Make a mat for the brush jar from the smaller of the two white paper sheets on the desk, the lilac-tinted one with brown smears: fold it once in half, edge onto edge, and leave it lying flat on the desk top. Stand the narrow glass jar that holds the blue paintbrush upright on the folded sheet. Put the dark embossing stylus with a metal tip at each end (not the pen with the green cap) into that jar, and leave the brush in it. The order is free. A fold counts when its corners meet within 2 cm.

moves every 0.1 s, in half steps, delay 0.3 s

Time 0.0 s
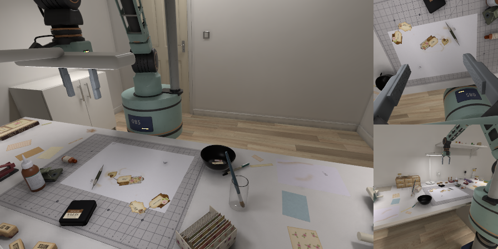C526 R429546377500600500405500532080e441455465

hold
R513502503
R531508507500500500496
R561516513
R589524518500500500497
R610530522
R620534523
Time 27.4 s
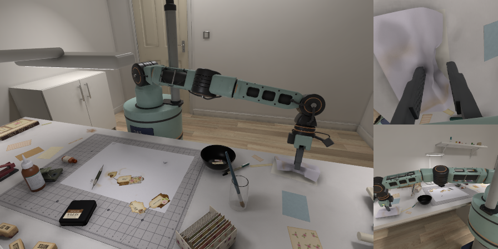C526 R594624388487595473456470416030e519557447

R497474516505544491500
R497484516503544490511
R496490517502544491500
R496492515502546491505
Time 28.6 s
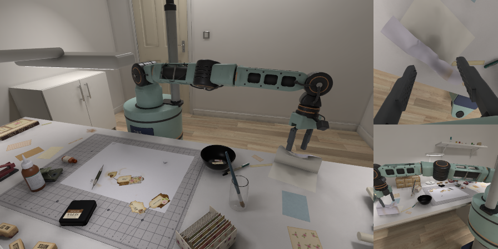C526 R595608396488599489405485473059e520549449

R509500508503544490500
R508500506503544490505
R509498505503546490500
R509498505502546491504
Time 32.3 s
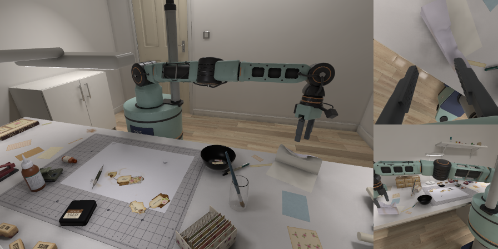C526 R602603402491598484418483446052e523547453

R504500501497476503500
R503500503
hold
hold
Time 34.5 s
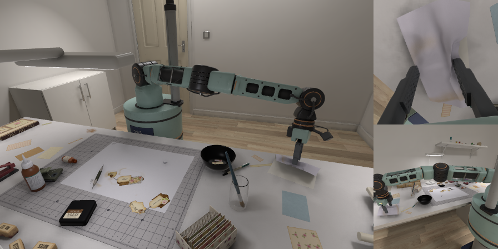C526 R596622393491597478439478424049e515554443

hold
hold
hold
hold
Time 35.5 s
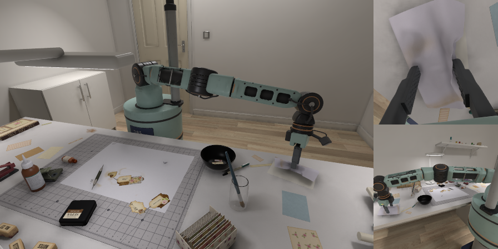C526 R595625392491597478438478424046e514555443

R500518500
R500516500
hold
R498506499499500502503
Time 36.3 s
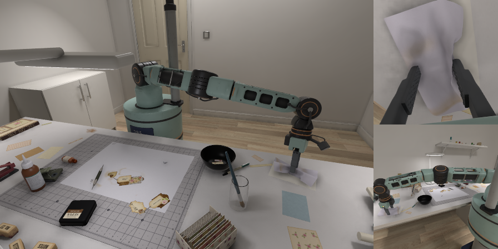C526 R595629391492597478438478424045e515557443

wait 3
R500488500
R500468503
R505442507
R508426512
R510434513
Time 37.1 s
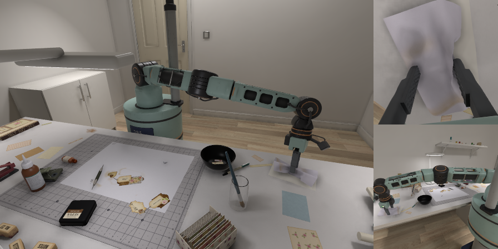C526 R595629391491597478438478424048e515557443

R507448511
R502470507
hold
hold
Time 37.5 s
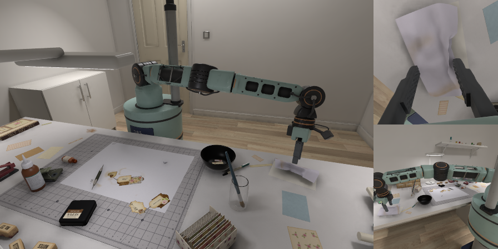C526 R596618393491597478439477424048e515551444

hold
hold
hold
R500498503501506498500
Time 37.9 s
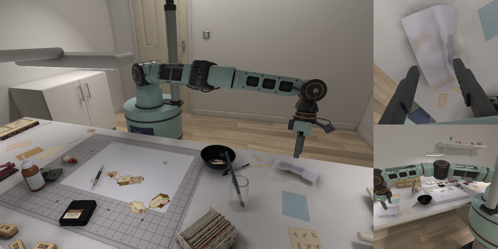C526 R596614394491597478439477424048e515549444

R500498503501514498503
R500498503501526496500
R500498503502532494506
R501498506502538494500
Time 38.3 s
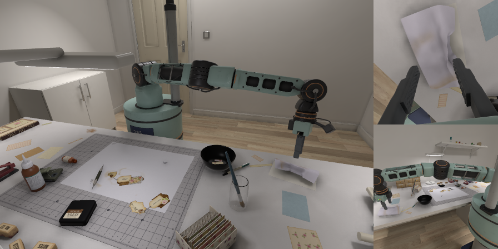C526 R596615394491597478438477425048e515549444

R501498506503542493506
R502498507503544493500
R499496504503544493503
R501496506503542493500
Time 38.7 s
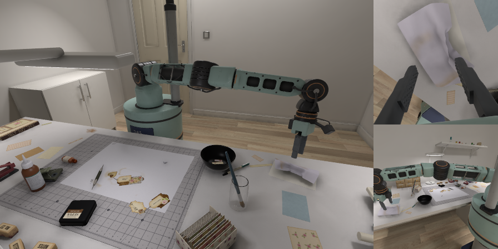C526 R596614394491598481425480437054e517550445

R502498507502542494503
R502498507503544493500
R499498507505544494503
R498498506505544494500e500508503
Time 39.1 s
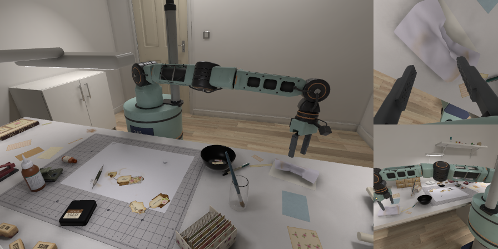C526 R596614395490598486410485458060e519551447

R499498507505542494503
R502498507502542494500
R501498506502542494503
R502498507503544493500
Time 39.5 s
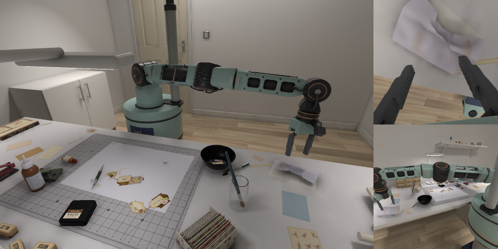C526 R597614396491599491402490483066e520552449

R502498504503544493503
R505498504503544493500
R506498505503542493503
R506500505503542493500
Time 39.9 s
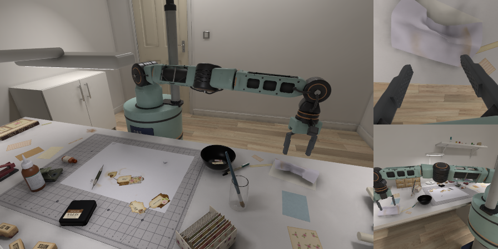C526 R597614397493600494401494509072e520552448

R505504504503542493500
R503514503503540493500e485510480
R503528503502534494500
R502550501503522497500
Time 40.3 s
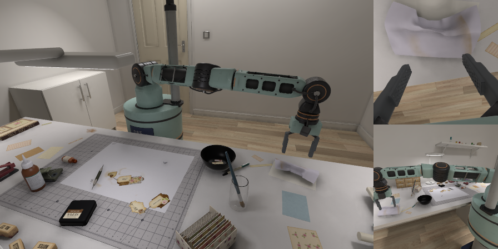C526 R598614398497600498406498534078e519552447

R500564503
R499564502
R498552499
R500536500
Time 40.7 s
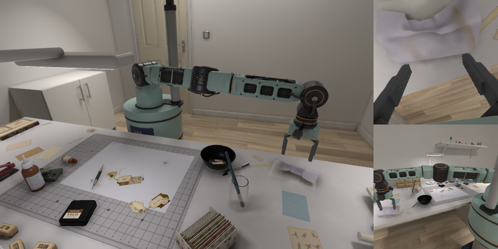C526 R598618398500600500415500553078e516554444

R502528501
R500516500
R500510500500500500503
R500498500
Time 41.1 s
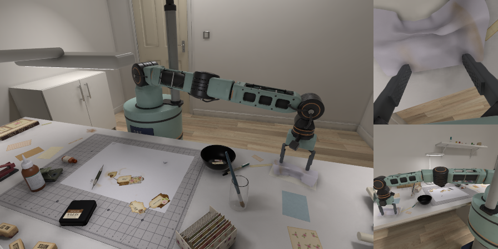C526 R598628398500600500416500554078e517559445

R500484500
R500462500
R499438502
R499422502
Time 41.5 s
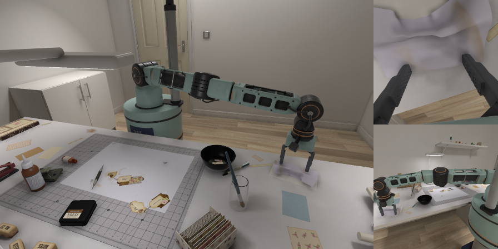C526 R598628398500600500416500554079e517560445

R499418502
R500420500
R500428500
R500454500
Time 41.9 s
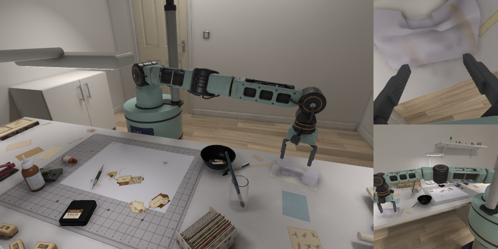C526 R598620398500600500416500554080e516555444

hold
hold
hold
hold
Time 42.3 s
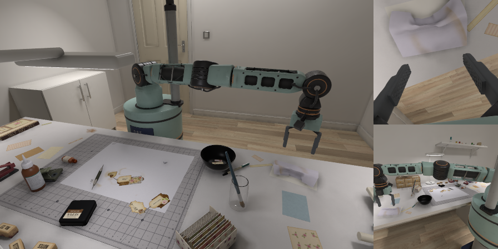C526 R598608398500600500416500554080e517549446

R480494499501498498495e460490460
R456490498504496498483
R418482493508492496500
R394476494511490496471
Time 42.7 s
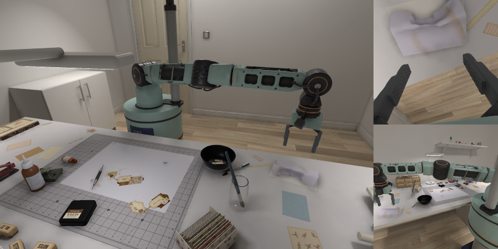C526 R598607398500600500416500554080e517549446

R376474495515488497500
R367472493515488497475e353466428
R366474494515488497500e353476440
R364476493515486497492e357486451
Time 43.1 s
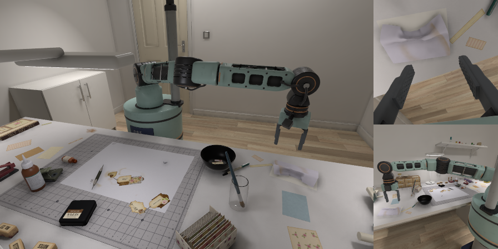C526 R585605398502600505413499550054e500543433

R363478495518486497500e364490462
R363482495518486497495e367496470
R364484493518486497500e370496480
R363486495518486497497e375500486
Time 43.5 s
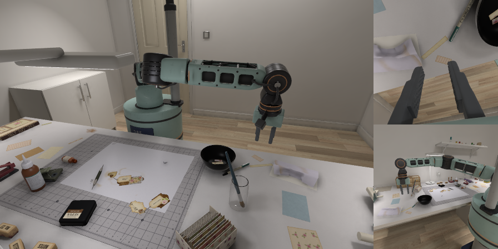C526 R562600396503599513410497543033e474538421

R363492495518484497500e380504493
R363494495518484497500e383508498
R361496493518484497500e388514502
R363498492518484497500e391516507
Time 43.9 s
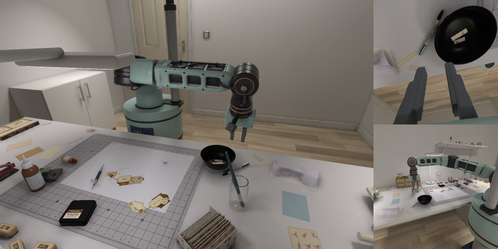C526 R541598395504597522407496536025e451537417

R361500493519484495500e396520511
R363502495519484495500e401520515
R361502493518484497500e405522519
R363502495518484497500e414502523
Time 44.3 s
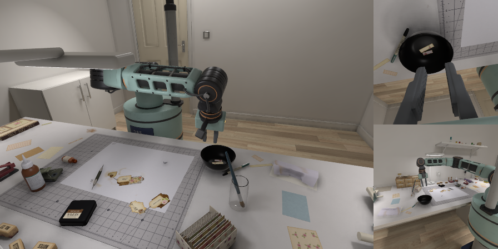C526 R517597394504595532404495527025e431539417

R361502493518484497500e423484528
R361502493518484497500e432462533
R363500492518484497500e441458535
R364502493518484497500e454448535
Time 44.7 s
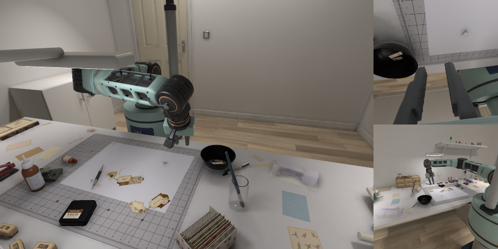C526 R490598393503590544401495516025e414542421

R364504493518486497500e464450532
R364506493515486497500e468454530
R365516492515486497500e474466526
R368526491513488497500e478480518
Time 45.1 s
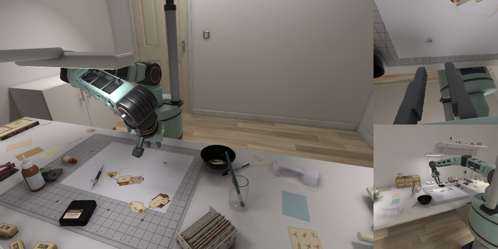C526 R467599392500584554400497506025e403535426

R371540491511490499500e480492515
R375550492508492499500e478504511
R383558493506494499500
R394562491503496500500
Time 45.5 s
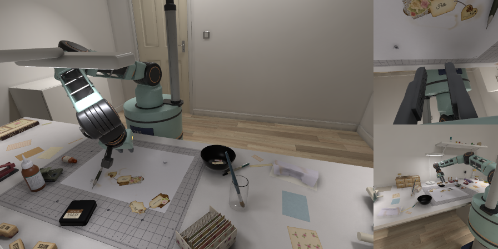C526 R443602391498579561400499498025e398528431

R414552492503496500500
R437538495
R466520498
R484508500
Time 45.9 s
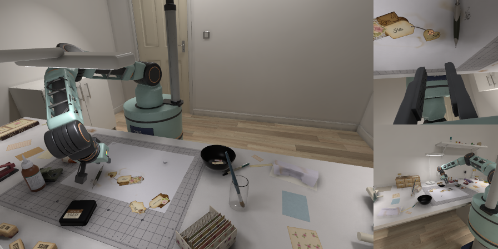C526 R425611389497577563400500495025e394531433

R497502500
hold
hold
hold
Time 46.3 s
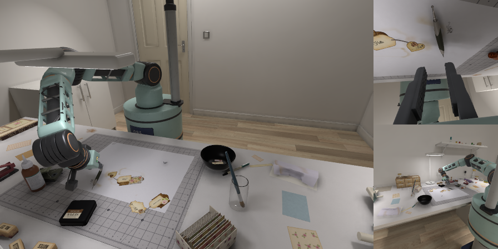C526 R417616389496577564400500494025e392534433

hold
R497512497
R491530495500498500500
R485552493500496500500e500538490
R485564493e500550487
R489560494499496502500
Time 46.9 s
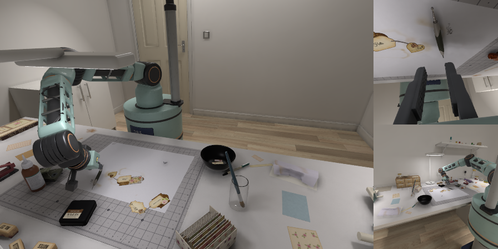C526 R416617388496577564400500494025e392534433

R494548498499498502489
R499528502
R499514502
R499504502
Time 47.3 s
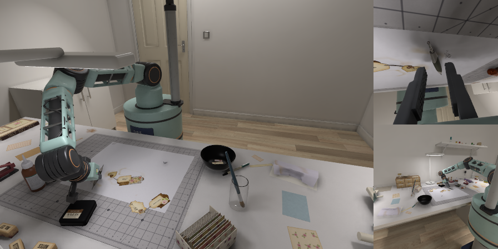C526 R414627387494577564400500491025e392542431

R500502503
R500500503500500500493
R500500503
R499500502
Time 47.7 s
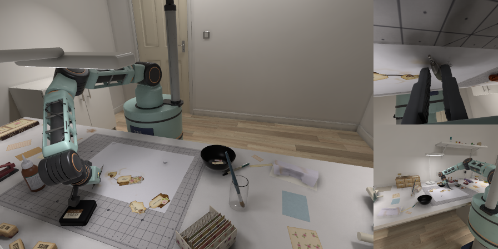C526 R414630387494577564400500491014e392544430

hold
R499500502500500500497
hold
hold
hold
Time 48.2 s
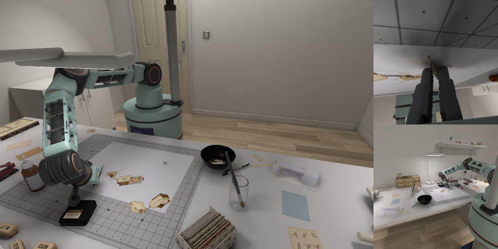C526 R414630388494577564400500491008e392544430

R502480501
R506456499
R519426492492502501500
R538408485486504502500e504434514
R560400474476506504500e510424516
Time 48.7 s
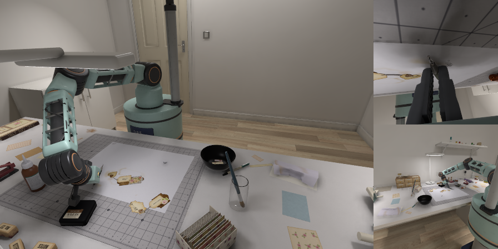C526 R414629388494577564400500491007e392543430

R575402471471508505500e516422515
R591412470465508505500e523416519
R603422475462510505500e528416520
R609438480459510506500e529420521
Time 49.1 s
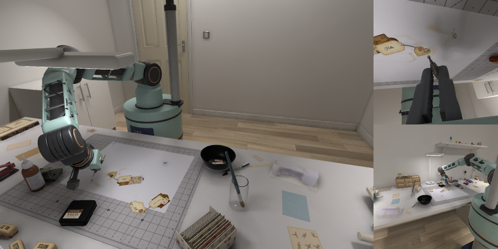C526 R421614385494582556400497494007e392533433

R611450484457512506500e532424521
R610460488457512506500e535428523
R610468491457512506500e542432521
R610472494457510506500e549434519
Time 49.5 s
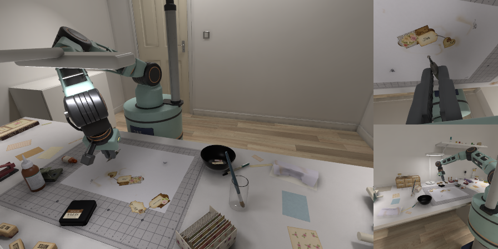C526 R438601380493593536400493500007e397518436

R607472494455510508500e555436518
R609472495454510506500e563438517
R610472494455512505500e571440517
R609472495455512505500e580444516
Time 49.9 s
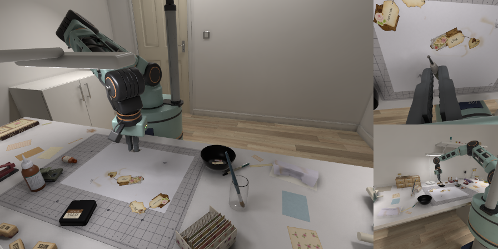C526 R457595379491599511401490510007e404506439

R607470494457512506500e587450513
R607468494455510508500e592456513
R607466494455510508500e598462512
R608468497455510508500e602468510
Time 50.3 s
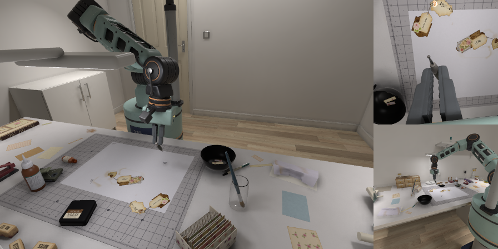C526 R474591378487598488402489518007e417495442

R608466497457510506500e605478510
R608466497457510506500e606486506
R608464497457512506500e607498504
R610464491454512506500e612510498
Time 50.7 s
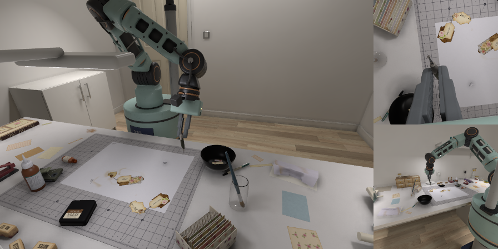C526 R495585376480590461404491528007e433489444

R613468484457510506500e614526492
R614478466462508505500e613544481
R609488444471506505500e605562472
R593504423482504503500e589574464
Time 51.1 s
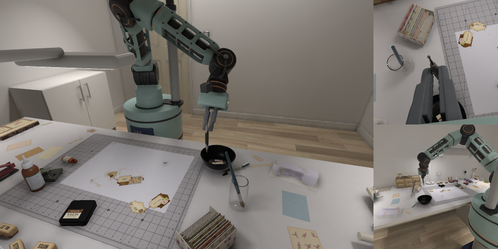C526 R514579375474576440407496536007e452488444

R570514410e569578463
R537520419e539562467
R510520436
R496512463
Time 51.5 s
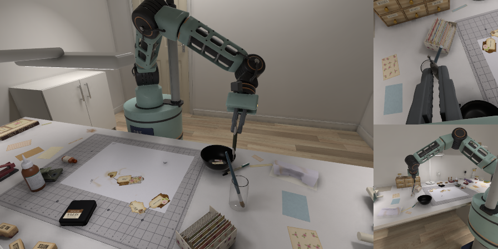C526 R533578365469565430408500540007e470497440

hold
R498500496
hold
hold
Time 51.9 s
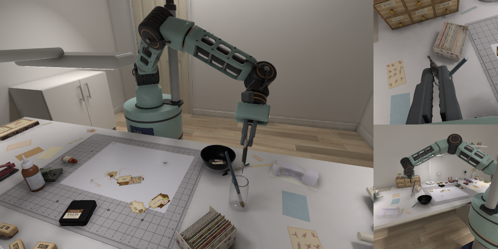C526 R535581355469564430409500540007e476506435

R499516502
R499536502
R499558502
R500568500
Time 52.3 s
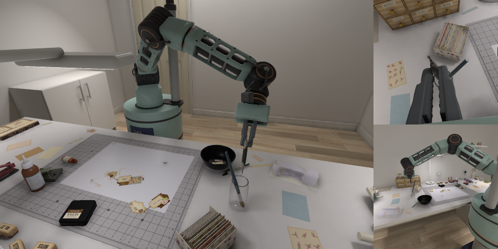C526 R535581355469564430408500540007e476506435

R500572500
R500572500498500499500e509540482
R499566502
R497556500
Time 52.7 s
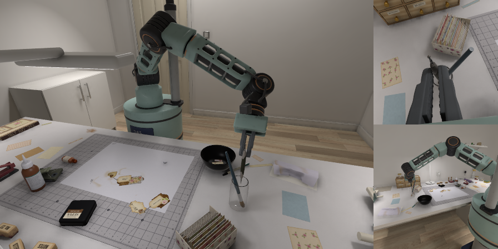C526 R535590355469564430408500540007e477509434

R499544502
R500538500500500500510
R500524500
hold
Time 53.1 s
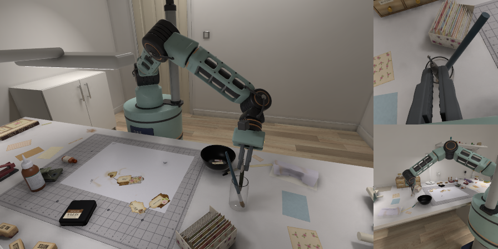C526 R535601355469564430408500540007e479516431

hold
hold
hold
hold
